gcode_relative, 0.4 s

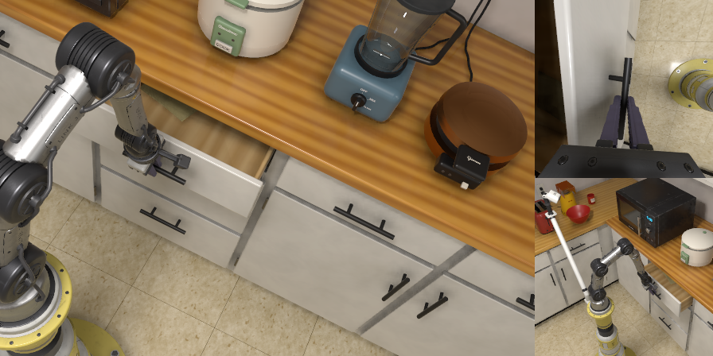R 389 -51 775, 33 -4 -94, -95 0 -33, 12. Camera -218 -306 1871, 55 2 -84, 38 -89 23

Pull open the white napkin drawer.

G91 G1 X-79.8 Y0.1 Z-0.5 A0.0 B6.2 C0.1 S7.8
